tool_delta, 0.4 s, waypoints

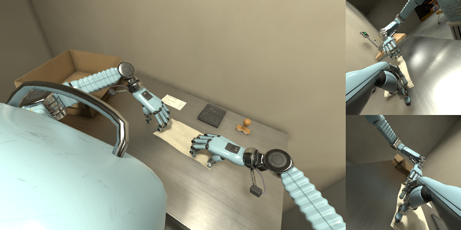R 158 524 337, -17 98 11, -79 -20 57, 48, tips 16 56 128, 25 121 127, 6 121 127, -12 122 123, -27 124 106. L -42 527 502, -6 100 3, -86 -6 51, 39, tips 16 -61 128, 25 -116 127, 7 -117 127, -11 -118 122, -28 -121 107. Camera 1462, 6 68 73, 100 -9 0

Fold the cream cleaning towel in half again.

R482575507522500499491t500506500i500495500m500496500r500496500l500496500 L419377482508499508501t500500500i500499500r500500500l500500500
